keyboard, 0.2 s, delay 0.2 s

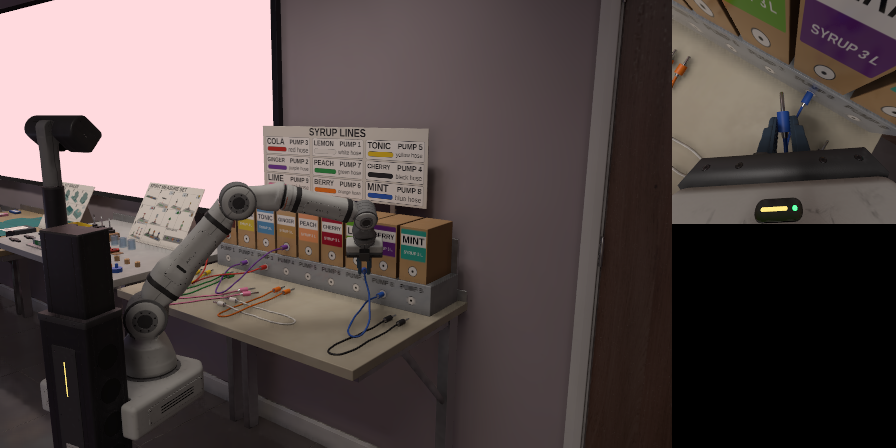R 89 498 1730, 2 89 46, 100 0 -5, 17. Base. Camera 639, 0 20 98, 100 0 0

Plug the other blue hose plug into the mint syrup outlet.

> d34 f3 s26 i2 e13 l1 x17
